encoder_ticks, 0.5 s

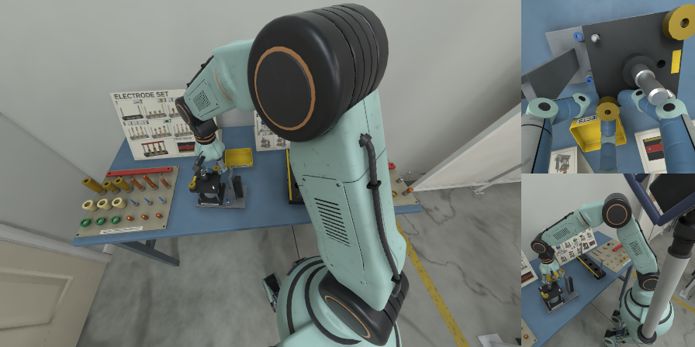R joints -20 22 98 -3 54 -3, 460 172 1010, 0 1 -100, 91 41 0, 25, tips 0 -20 146, 18 10 146, -17 10 147. Torso joints 280. Base. Head -24 54. Camera 39 180 1520, 53 -24 -81, -41 -91 0
1818,2294,3159,2017,2659,2016,25,0,-20,146,18,10,146,-17,10,147,280,0,0,2048,1775,2666

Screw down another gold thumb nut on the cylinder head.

1819,2291,3162,2017,2657,2098,5,0,-8,142,3,2,139,0,0,139,280,0,0,2048,1775,2666
